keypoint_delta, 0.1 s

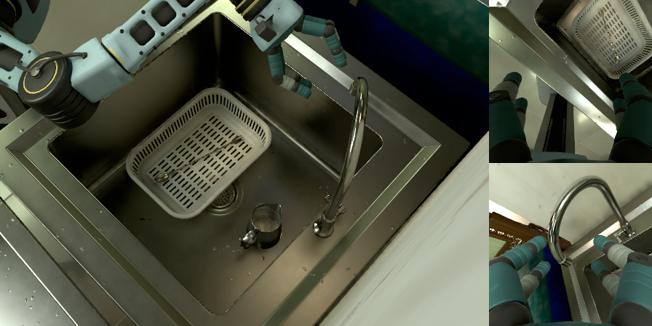R 136 696 486, 71 48 -51, -68 64 -36, 55, tips 19 -36 131, 19 35 131, -19 36 131, -19 -35 131. L -132 860 780, 0 100 0, 3 0 -100, 112, tips 19 66 131, 19 -66 131, -19 -66 131, -19 66 131. Camera 1263, 2 91 42, 100 -2 0

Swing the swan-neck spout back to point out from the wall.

R513497503507493506504499498t500500500i500500500m500500500r500500500 L500500500
